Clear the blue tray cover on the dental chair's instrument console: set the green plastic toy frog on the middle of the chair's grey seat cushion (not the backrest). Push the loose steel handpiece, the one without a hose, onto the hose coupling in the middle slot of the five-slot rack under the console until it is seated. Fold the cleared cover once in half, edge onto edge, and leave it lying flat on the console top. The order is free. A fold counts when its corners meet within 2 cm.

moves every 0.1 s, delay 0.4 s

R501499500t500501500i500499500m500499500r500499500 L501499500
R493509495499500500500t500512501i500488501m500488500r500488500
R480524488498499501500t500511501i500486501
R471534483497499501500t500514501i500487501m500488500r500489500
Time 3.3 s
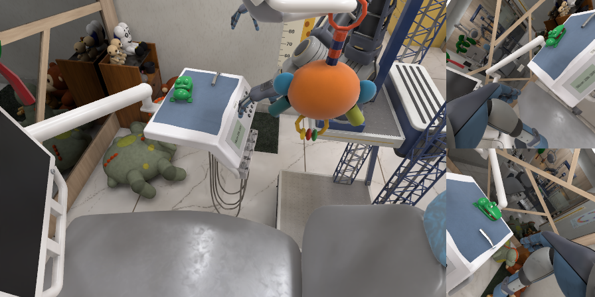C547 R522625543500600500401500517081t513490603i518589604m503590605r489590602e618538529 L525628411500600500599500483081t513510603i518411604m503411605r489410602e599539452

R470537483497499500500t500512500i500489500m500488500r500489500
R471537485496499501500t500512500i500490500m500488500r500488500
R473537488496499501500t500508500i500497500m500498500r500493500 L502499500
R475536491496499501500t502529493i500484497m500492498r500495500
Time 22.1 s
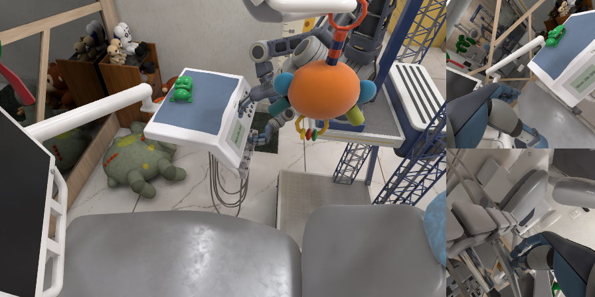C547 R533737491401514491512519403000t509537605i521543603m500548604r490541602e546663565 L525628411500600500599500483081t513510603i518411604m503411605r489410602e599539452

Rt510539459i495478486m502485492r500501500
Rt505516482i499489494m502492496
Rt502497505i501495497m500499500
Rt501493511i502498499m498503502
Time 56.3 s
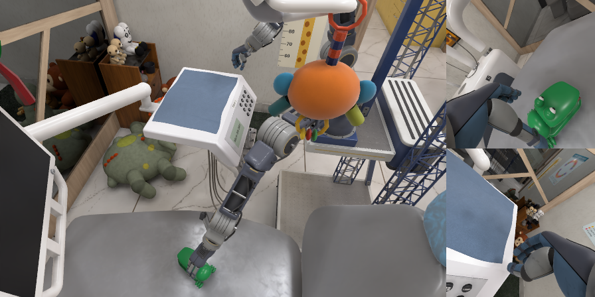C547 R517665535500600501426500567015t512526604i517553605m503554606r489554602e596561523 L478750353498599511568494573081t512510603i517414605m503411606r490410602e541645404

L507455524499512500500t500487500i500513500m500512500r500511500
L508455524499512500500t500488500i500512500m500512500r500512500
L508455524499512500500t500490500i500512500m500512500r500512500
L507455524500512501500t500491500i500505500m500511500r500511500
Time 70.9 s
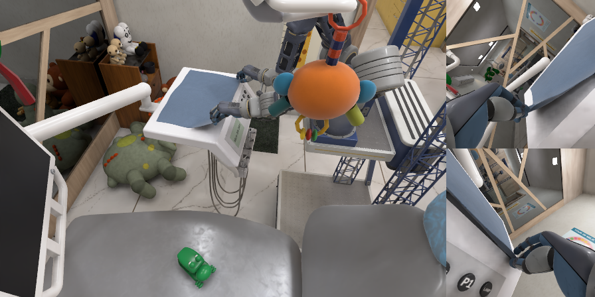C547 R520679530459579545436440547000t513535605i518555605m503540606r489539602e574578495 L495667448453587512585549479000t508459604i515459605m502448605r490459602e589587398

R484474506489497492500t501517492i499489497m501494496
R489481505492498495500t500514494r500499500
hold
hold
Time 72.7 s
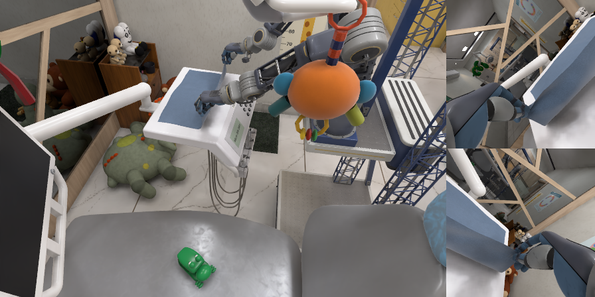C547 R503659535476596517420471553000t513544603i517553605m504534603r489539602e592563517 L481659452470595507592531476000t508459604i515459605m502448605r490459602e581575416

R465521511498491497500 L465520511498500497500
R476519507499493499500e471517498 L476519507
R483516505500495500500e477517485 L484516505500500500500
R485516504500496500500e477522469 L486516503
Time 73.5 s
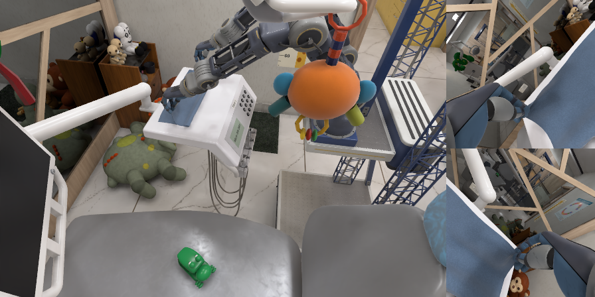C547 R474665543484599506408483536000t513545603i518553605m504534603r489539602e571573518 L452664460483598504596517476000t508459604i515459605m502448605r490459602e555579441

R488516504501496500500 L488517504
R494510502500498500500 L494510502
hold
hold
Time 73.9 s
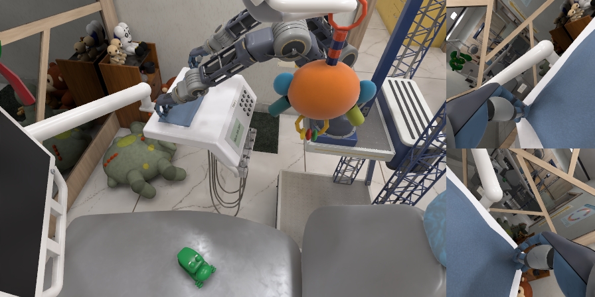C547 R467674545483599505405483526000t513545603i518553605m504534603r489539602e560585507 L444673462483598504596517476000t508459604i515459605m502448605r490459602e546587442

hold
hold
R499500501500500502500t501508496i499493498m500502501r500502501 L499499501500500502500t506487495i502509496m501504499r499498500
R497500502501500504500t500490502i500505501m498514504r498516503 L496499501501500504500t505505501i502496501m501492501r499487503
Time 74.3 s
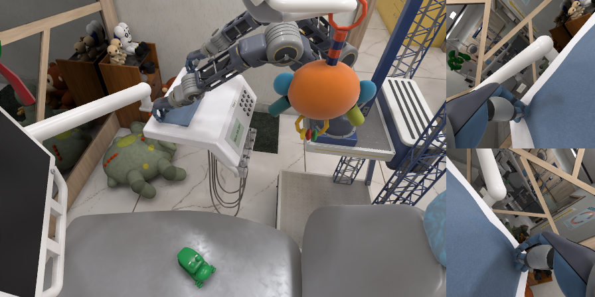C547 R464677545483598504404483524000t513545603i518553605m504534603r489539602e555590506 L442677463483598504596517476000t508459604i515459605m502448605r490459602e542592442

R496499501501500505500t499464504i500521502m499536505r499532502 L496499501501500505500t504532503i501471503m501477501r499470502
R496498501501500505500t500452502i500529500m499546502r498539499 L496499501501500505500t504544501i501462501m500470500r500463500
R496499501501500504500t499459500i500524499m501532500r501528498 L496499502501500504500t503539499i500466499
R495502502501500504500t500468496m502519497r502516497 L495500502501500504500t502527497i500480497r501484497
R494503502501500504500t501475495 L494502502502500504500t501519496r501493498
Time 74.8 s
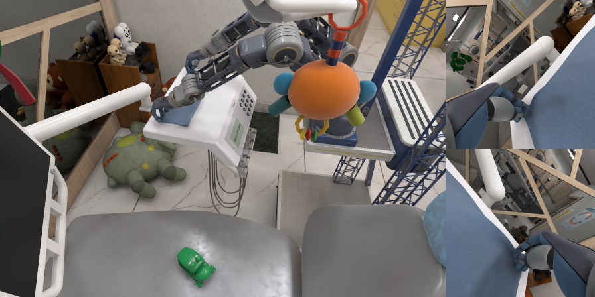C547 R463677546481598505405480524000t513545602i518554605m503536603r489543604e555592504 L440677463480598505595520476000t509459604i518460605m503448605r489456603e541592441

R493504502502500504500t501477495 L494502502502500504500t501516497
R493504502502500505500t501481495 L494503502501501505500t502513497
R494504501501500505500 L494502503501501505500i500499500
R495501501501500505500 L495499502502500505500
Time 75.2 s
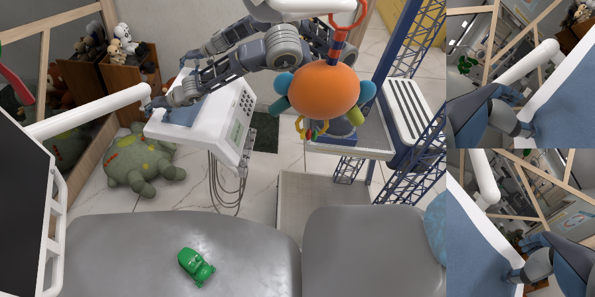C547 R460676546474596506407473523061t512507606i518582606m503579606r488580603e553595500 L437676464473596506593527477064t512496605i518421606m503419605r489420603e541594438

R497495501502500505500t501494498 L497494501502500505500t501501500
R503484499t501499500 L503482500t502497501
R510473499t500506502 L510472497t500494502
R519471499500500500500t499510503e520471504 L519470493500500500500t499493502
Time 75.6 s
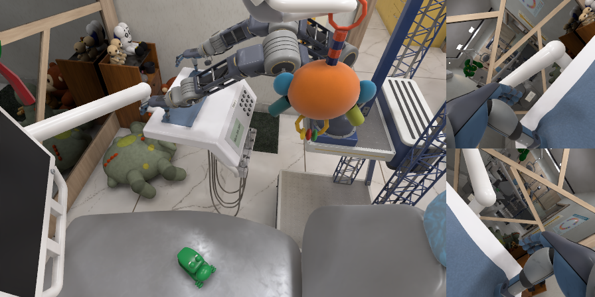C547 R456675547468594508408467523081t512489602i518583605m504583605r489583602e552599498 L434675464468594508591533477080t512511603i517418605m503418605r490417602e540597436

R527476500499500498500t499510503 L526476488499500498500t499494502
R536481501498500496500 L532481482499500496500
R542484501498500495500 L537485479499500494500
R544486501499500494500 L539486477498500494500t500499500
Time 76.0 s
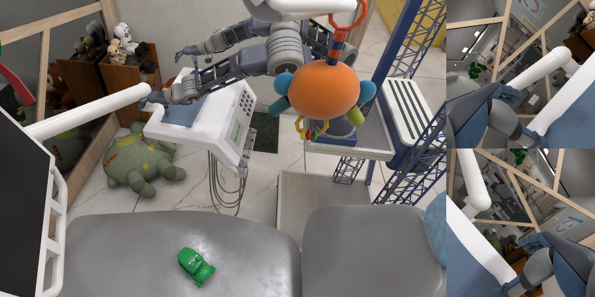C547 R457668547464593509410463522081t513486601i518583605m504583605r489583602e554597496 L435668464464593509590537477081t514511603i517417605m503418605r490417602e543594434

R544487502499500494500 L539486478498500494500t500499500
R544487502498500494500 L539487478498500494500
R544487502498500494500e542468528 L540487477499500494500
R545486502499500494500e546469534 L540487477499500494500
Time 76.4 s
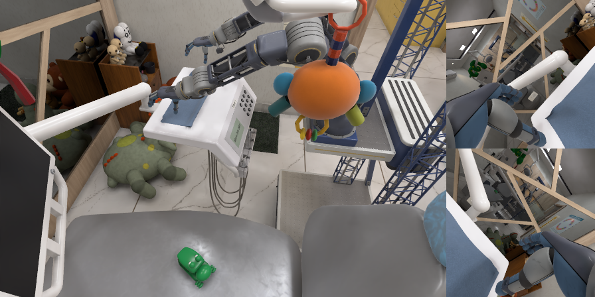C547 R471660547469595507408468523075t512495604i518583605m504583605r489583602e566583498 L448660457469595508592532477075t513505605i517417605m503418605r490417602e555583430

R542487502499500494500e545474536 L537488479498500494500
R526492501e528485524 L523492488
Re509496509 L508497496
hold
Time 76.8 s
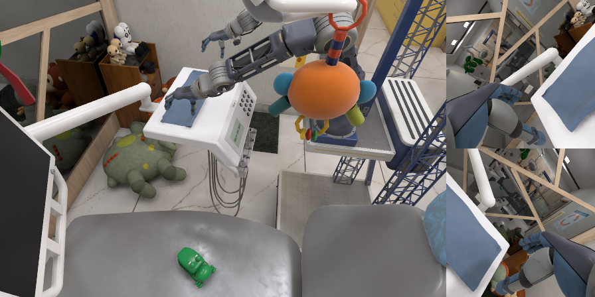C547 R490655548477597505406477524075t512496604i518583605m504583605r489583602e583569506 L465654447477597505594523476074t513504605i517417605m503418605r490417602e570575427

hold
hold
hold
hold
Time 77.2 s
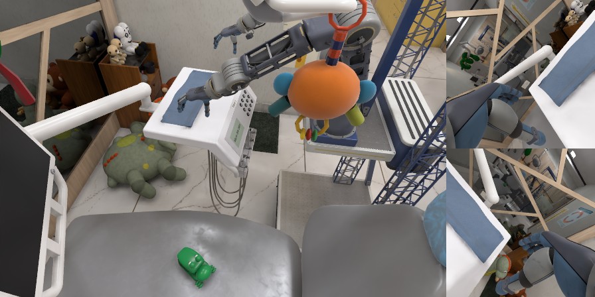C547 R502651549483598505405482524075t512496604i518583605m504583605r489583602e595562517 L475651441483598504595518476074t513504605i517417605m503418605r490417602e579571426

hold
hold
hold
hold
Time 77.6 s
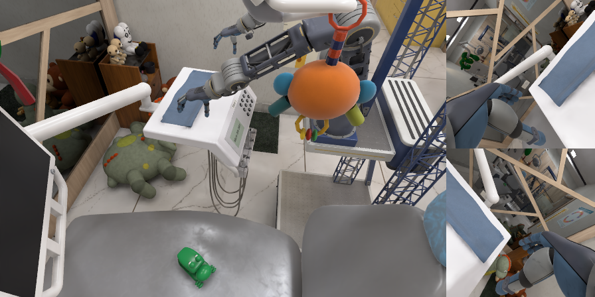C547 R502651549483598505405482524075t512496604i518583605m504583605r489583602e595562517 L475651441483598504595518476074t513504605i517417605m503418605r490417602e579571426

hold
hold
hold
hold
